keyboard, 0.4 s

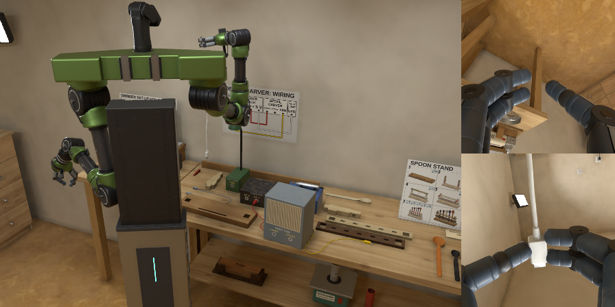R -141 346 2007, -92 18 35, -35 -1 -93, 12, tips 0 -15 128, 12 14 130, -12 14 130. L -770 943 1732, -5 95 31, -99 0 -15, 15, tips 0 17 145, 12 -16 146, -12 -16 146. Base. Camera 2030, 0 42 91, 100 0 0

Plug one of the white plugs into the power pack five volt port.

R> a8 f17 w25 i1 e11 j1 x12
